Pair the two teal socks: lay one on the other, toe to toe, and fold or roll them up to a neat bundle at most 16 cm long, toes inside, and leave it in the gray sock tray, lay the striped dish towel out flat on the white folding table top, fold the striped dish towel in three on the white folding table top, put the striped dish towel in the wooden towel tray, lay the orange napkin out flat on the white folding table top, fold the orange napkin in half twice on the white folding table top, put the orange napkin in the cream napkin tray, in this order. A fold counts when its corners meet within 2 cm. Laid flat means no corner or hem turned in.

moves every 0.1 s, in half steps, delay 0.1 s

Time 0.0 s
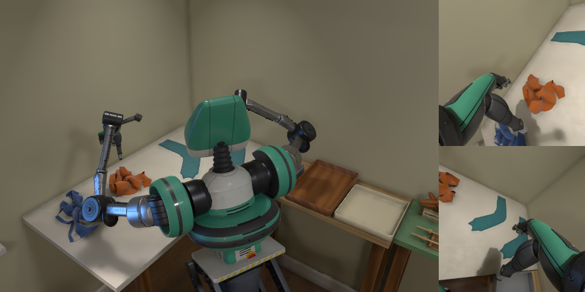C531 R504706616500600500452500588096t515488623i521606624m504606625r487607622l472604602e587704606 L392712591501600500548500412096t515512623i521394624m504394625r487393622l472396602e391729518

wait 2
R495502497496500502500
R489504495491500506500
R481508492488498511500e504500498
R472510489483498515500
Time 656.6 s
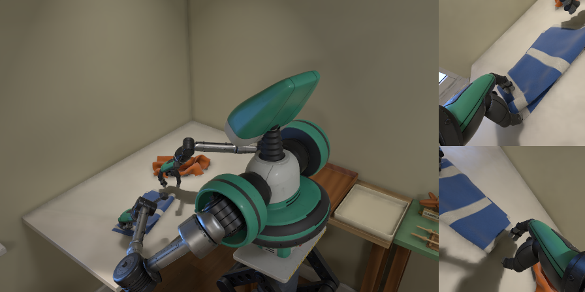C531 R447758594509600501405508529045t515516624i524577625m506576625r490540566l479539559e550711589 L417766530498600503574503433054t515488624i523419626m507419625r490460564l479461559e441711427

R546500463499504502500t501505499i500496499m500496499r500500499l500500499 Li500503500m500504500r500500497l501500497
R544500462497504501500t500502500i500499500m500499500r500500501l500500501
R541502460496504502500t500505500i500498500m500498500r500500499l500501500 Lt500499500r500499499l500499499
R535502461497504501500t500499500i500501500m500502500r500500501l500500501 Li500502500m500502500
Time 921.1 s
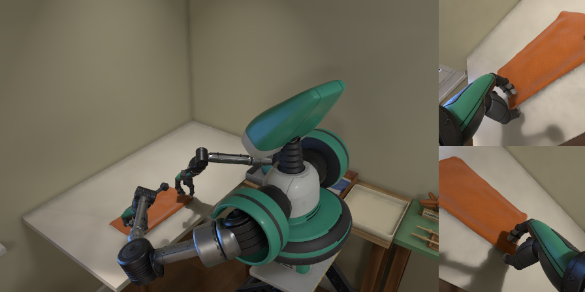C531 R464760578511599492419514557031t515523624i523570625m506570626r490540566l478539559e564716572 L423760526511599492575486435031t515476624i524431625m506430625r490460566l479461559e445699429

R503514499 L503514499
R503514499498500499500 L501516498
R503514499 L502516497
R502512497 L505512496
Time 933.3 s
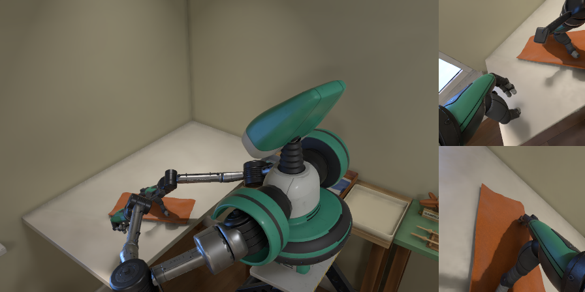C531 R429772569499600501425499566096t514464606i521630607m504631608r487631604l469625583e534715551 L419744504501600500574500433031t515476624i524431625m506430625r490460566l479461559e447691403

R502506501502530501500
R502506501502530501500
R503506502502530501500t503502502
R503506502502530501500
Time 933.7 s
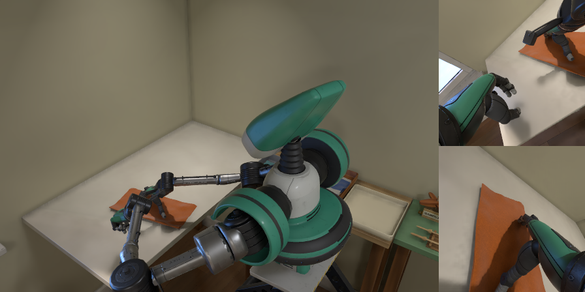C531 R429772569499600501442499581096t515464606i521630607m504630608r487631604l469625583e530715547 L419744504501600500574500433031t515476624i524431625m506430625r490460566l479461559e447691403

R502506501501528498500
R502506501501524498500t502502502
R502506501502518501500
R503506502502514501500t501501501
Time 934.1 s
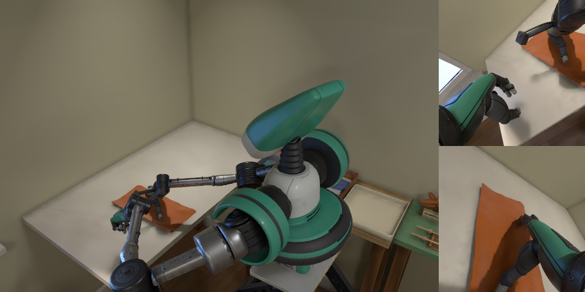C531 R430772569500600501457499590096t516464606i521630607m504631608r487631604l469625583e526712543 L419744504501600500574500433031t515476624i524431625m506430625r490460566l479461559e447691403

hold
R500506500503504499500m500499500
hold
hold
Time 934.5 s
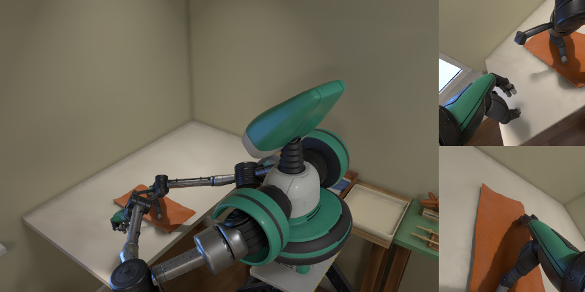C531 R430772570500600502461499592096t515463606i521630607m504630608r487631604l469625583e525711541 L419744504501600500574500432031t515476624i524431625m506430625r490460566l479461559e447691403

hold
R503504499
R505504496m500500501
R508506491
R513506484
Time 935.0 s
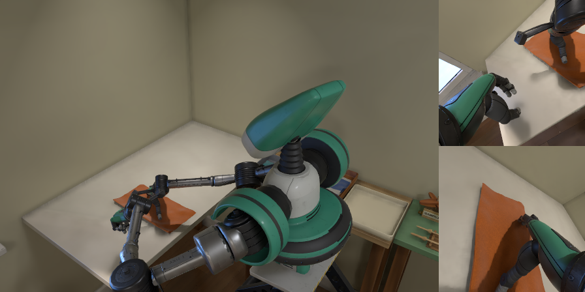C531 R430772569500600501461499592096t516464606i521630607m504630608r487631604l469625583e525711542 L419745504501600500574500432031t515476624i524431625m506430625r490460566l479461559e447691403

R516506479
R518506476m500499500
R519506474t500501501
R520506473t499501501
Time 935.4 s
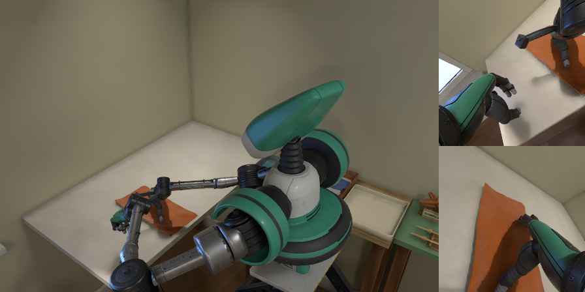C531 R433772565500600502462498592096t517464606i521630607m504631608r487631604l469625583e528715543 L419744504501600500574500433031t515476624i524431625m506430625r490460566l479461559e447691403

R520506473
R517506478
R514506483
R510506488t499501501
